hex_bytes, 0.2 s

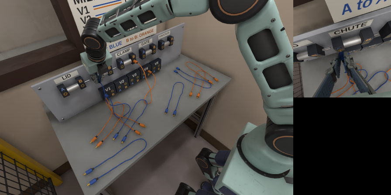R -239 424 531, -30 88 37, 78 0 63, 12. Camera 1420, -3 72 69, 100 4 0

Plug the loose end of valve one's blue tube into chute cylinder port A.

87B7F982D800800800FFF
